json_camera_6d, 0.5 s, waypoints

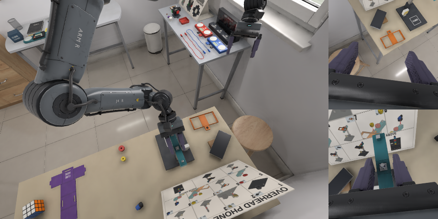R 53 158 599, 29 93 22, -95 31 -6, 38. L 349 -259 677, -17 95 26, -94 -23 25, 94. Base. Camera 818, -10 -51 -86
{"right": {"position": [0.053, 0.158, 0.599], "rotation": [0.128, 0.195, -0.972, -0.949, 0.309, -0.063], "gripper": 0.038}, "left": {"position": [0.349, -0.259, 0.677], "rotation": [-0.298, 0.200, -0.933, -0.940, -0.233, 0.250], "gripper": 0.094}, "base": [0.000, 0.000, 0.000]}

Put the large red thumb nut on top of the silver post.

{"right": {"position": [-0.012, 0.123, 0.590], "rotation": [0.288, 0.235, -0.929, -0.917, 0.347, -0.196], "gripper": 0.054}, "left": {"position": [0.350, -0.259, 0.677], "rotation": [-0.298, 0.201, -0.933, -0.940, -0.233, 0.250], "gripper": 0.094}, "base": [0.000, 0.000, 0.000]}
